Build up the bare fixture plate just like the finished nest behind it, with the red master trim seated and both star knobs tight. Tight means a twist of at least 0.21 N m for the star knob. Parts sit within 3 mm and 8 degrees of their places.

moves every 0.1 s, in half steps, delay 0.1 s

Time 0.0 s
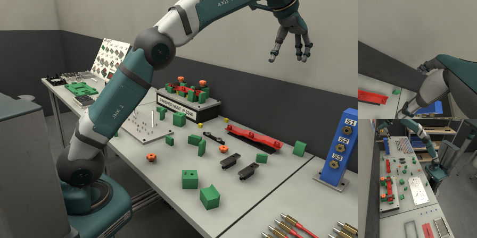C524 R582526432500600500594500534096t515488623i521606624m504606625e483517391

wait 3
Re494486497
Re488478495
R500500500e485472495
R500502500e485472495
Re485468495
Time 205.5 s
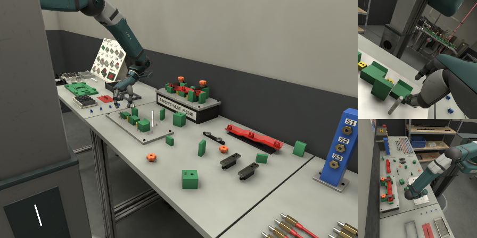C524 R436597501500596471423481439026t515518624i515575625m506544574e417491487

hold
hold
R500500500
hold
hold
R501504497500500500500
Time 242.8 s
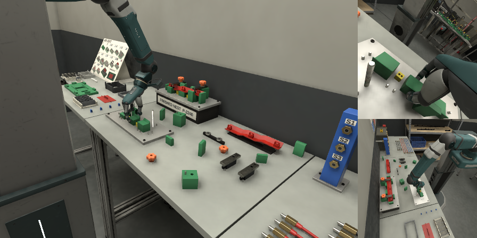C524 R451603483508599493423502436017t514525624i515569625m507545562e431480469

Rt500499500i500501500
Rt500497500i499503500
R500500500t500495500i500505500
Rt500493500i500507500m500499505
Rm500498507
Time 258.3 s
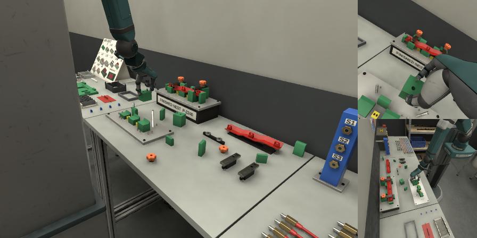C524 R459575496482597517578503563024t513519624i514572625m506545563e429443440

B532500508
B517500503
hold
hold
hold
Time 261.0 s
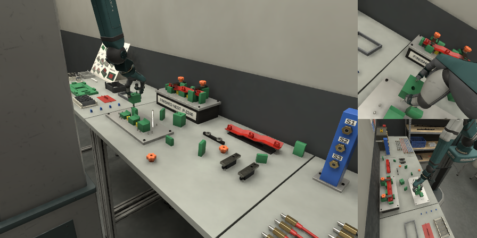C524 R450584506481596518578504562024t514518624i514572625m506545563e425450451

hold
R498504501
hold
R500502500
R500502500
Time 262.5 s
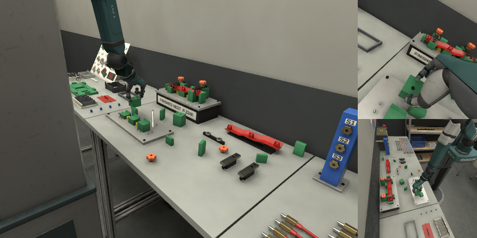C524 R450589506481596518578504562024t514518624i514572625m506545563e426454454

R498510501
R498510501
R500510500
R502512499
R502512499
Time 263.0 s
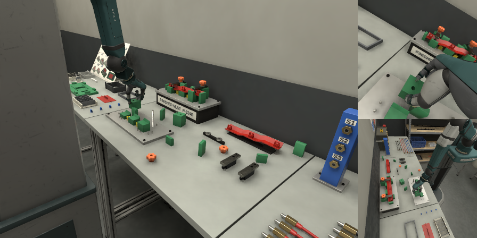C524 R450593506481596518578504562024t514518624i514572625m506545563e427457455

R500512500
R498510501
R500512500
R502512499
R502512499
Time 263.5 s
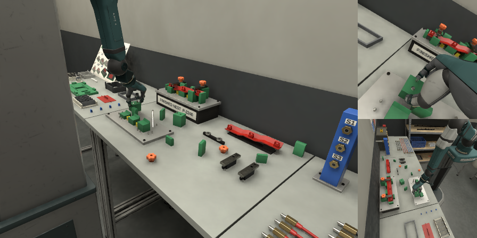C524 R450596506481596518578504562024t514518624i514572625m506545563e427460456

R500508500
R500506500
R500504500
hold
hold
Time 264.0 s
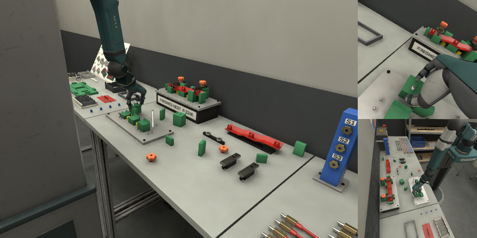C524 R450597506481596518578504562024t514518624i514572625m506545563e428461456

hold
R500500500
R500502500
R500504500
R500504500
R500504500
R500504500
R500504500
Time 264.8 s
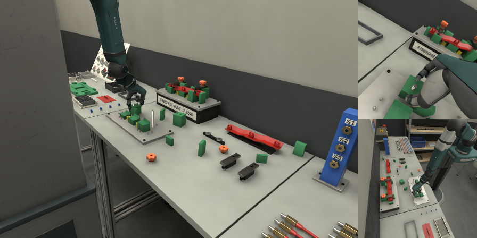C524 R450598506481596518578504562024t514518624i514572625m506545563e428462457

R498504501
hold
R498502501
R500502500
R500502500
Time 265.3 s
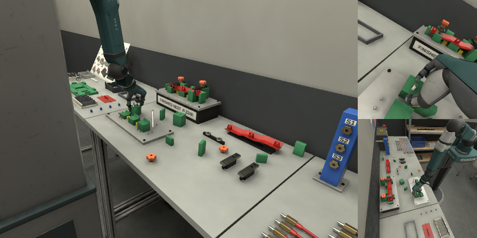C524 R449599506480596518578504562024t514518624i514572625m506545563e428463457

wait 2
Rt501516497i502486497
Rt501505499i501495499
Rt500499500i500501500
Rt500497500i500503500
Rt500495500i500505500
Rt500495500i500507500m500499505
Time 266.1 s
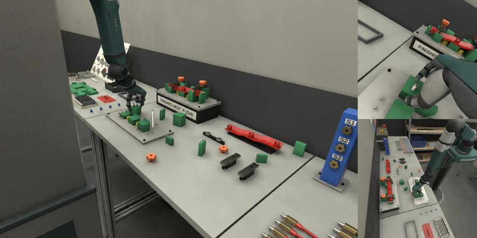C524 R449599506481596518578504562029t514515624i514575625m506545563e428463457

Rt501497500m500500506
Rt501500500m500500506
Ri501501500m500500506
Rm500499505
hold
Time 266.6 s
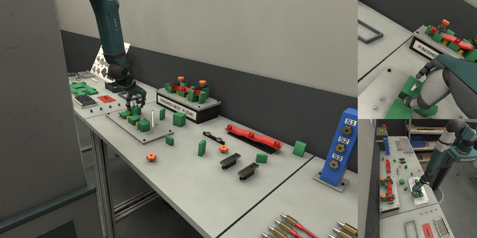C524 R449599506481596518578504562034t515513624i515580625m506544572e428463457

Rm500500502
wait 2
R500496500
R500488500
R497470499
R497450495t500501500i500499500
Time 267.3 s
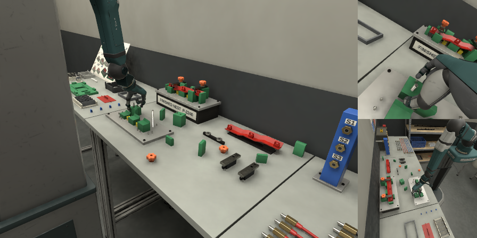C524 R449598506480596518578504562034t515513624i515580625m506544574e427461456

R502432480498498497500
R509426460496494493500
R517440437493492488500t500505500i500495500m500500499
R521462421490492487500t500504500i500496500m500499500
R530474411489494485500t500505500i500495500m500500499
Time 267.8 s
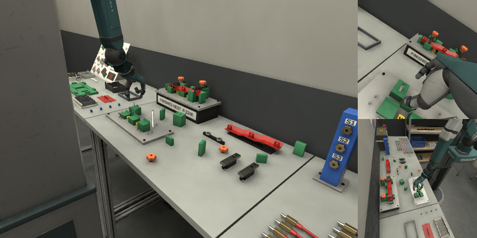C524 R452582496486598515576501565029t515516624i515577625m506544574e427445447

R537476407488494484500i500498500m500500501
R546484407487496485500t500504500i500495500m500501500
R552496410485496486500t500502500i500498500m500500501
R557506414485498486500t500504500i500495500m500500499
R560510417485498486500t500502500i500499500m500500501
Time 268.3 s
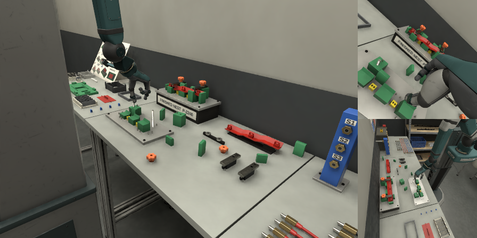C524 R463579473499600504573498569022t515521624i515572625m506544574e434440436

R564514419486500487500t500504499i500495499m500500499
R568516422487502489500t500501500i500499500m500500501
R573520426488506491500t500503500i500497500m500500499
R576522431489506493500t500500501i500500501m500500501
R576532435490506494500t500504500i500496500m500500499
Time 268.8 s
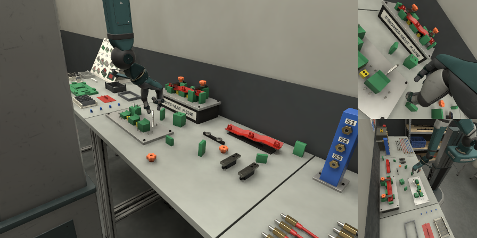C524 R480583454508599492574499567016t515524624i516569625m506543574e445444426

R569540444492506493500t500499500i499500500m500500501
R546556460t500499500
R520564479498502497500i500502500
R504552491i500501500
R500530496
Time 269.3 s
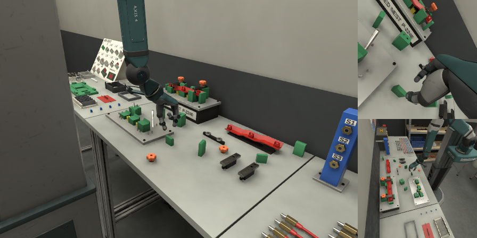C524 R492597444512598487576500565017t515524624i515569625m506543575e455457424

R501516497500500500500
R500510500
R500506500
hold
hold
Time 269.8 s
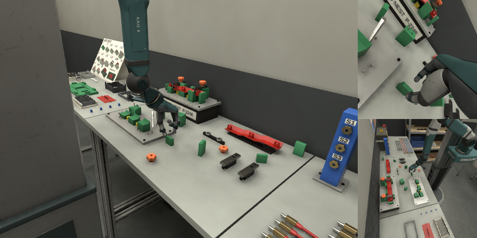C524 R492599444511598487576500565017t515524624i515569625m506543575e456459424

hold
R500502500
R500506500501502502500
R500512500
R502512499
R502512499
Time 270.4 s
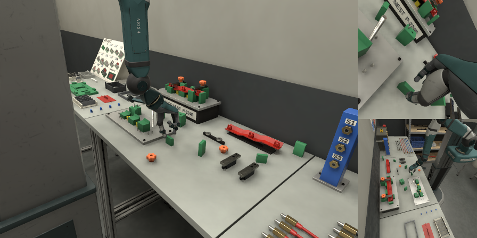C524 R492601444511599487577500564017t515524624i515569625m506543575e457461425

R500512500
R499512498
R500512500
R500510500
R498510501
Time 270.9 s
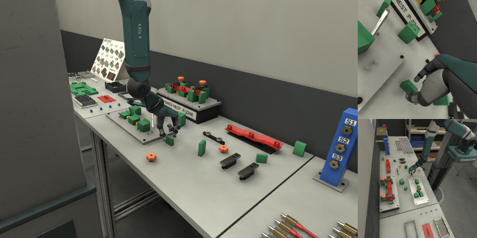C524 R492604444511599487577500564017t515524624i515569625m506543575e458464425

R498510501
hold
hold
hold
R500500500t500504500i500495500
R500502500
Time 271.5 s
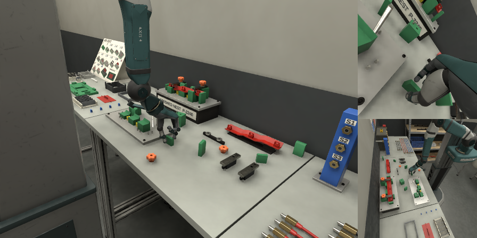C524 R492605444511599487577500564016t515525624i515568625m506543575e458465425

Rt500504500i500495500
Rt500504500i500495500
Ri500495500
Rt500504500i501495500
Rt500504500i501495500
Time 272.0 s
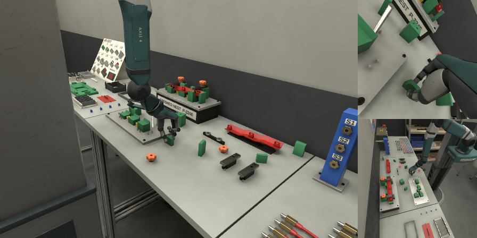C524 R492606444511599487577500564007t516530624i515561626m506543575e459465425

Ri501495500
Rt500499500i500498500
Rt500504499i500495498m500500499
Rt500510497i501491496m500500497
Rt501514496i502488495
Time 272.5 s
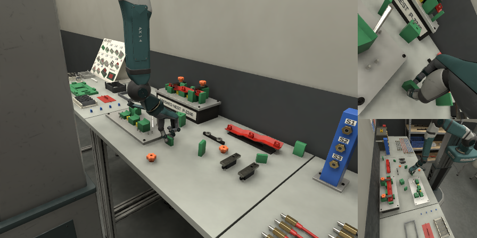C524 R492606444511599487577500564004t515531624i516557625m506543574e459465425

Ri502489496m500500497
Ri502489496m500500497
Rm500500497
Rm500500497
Rm500500497
hold
Rm500500497
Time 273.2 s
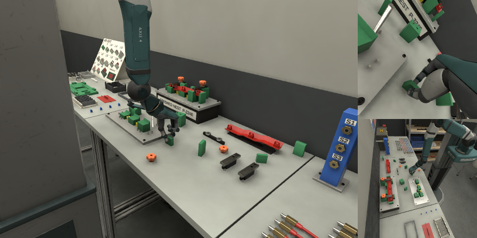C524 R492606444511599487577500564002t515533624i516557625m506544566e459465425

hold
Rm500500497
R502496499
R502488499
R500470500m500501498
R494450501
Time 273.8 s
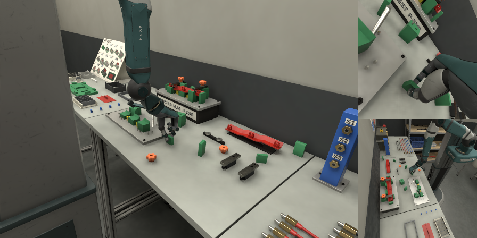C524 R492603444511599487577500564002t515533624i516557625m507544564e458463425

R484430512500496500500
R467424526500490500500
R444444544500484500500
R427468558500478500500
R420480569500474500500
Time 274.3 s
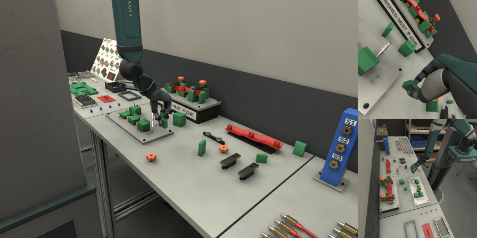C524 R481588452513599488570500572003t515533624i516557625m507545562e448449428

R417478573500474500500
R414478571501474502500
R411482570501472502500
R411484570500472500500
R413484569500472500500
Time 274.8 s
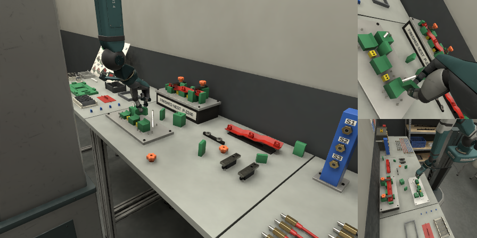C524 R460583469515598491550500586003t515533624i516557625m507545562e434443439

R420480565501474502500
R429480557501478502500
R447482544501484502500
R463490528501490502500t502513496
R481496515
